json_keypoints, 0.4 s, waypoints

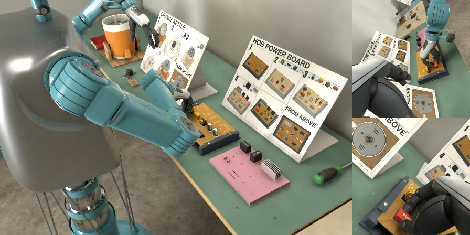R 433 43 53, 4 4 -100, 100 4 4, 11, tips 15 35 124, 24 62 125, 6 61 125. L 413 284 263, 0 0 -100, -42 91 0, 96, tips 15 12 123, 21 -106 124, 4 -106 125. Base. Camera -37 -891 808, 35 72 -60, 87 -48 -8
{"right": {"points": [428.6, 38.7, 173.3, 417.5, 42.7, 52.9, 448.8, 43.9, 54.1], "thumb": [15.2, 35.0, 123.8], "index": [23.7, 61.6, 124.9], "middle": [5.9, 61.1, 124.6]}, "left": {"points": [412.4, 284.4, 382.6, 388.6, 337.2, 262.6, 437.1, 231.8, 262.7], "thumb": [15.2, 12.0, 123.1], "index": [21.2, -105.7, 124.2], "middle": [4.1, -106.2, 125.3]}, "base": [0.0, 0.0, 0.000]}

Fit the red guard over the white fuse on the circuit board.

{"right": {"points": [428.4, 36.6, 172.3, 423.5, 41.7, 52.1, 443.6, 42.3, 53.0], "thumb": [17.5, 55.9, 115.5], "index": [22.1, 51.1, 121.2], "middle": [5.2, 50.7, 120.7]}, "base": [0.0, -0.1, 0.000]}
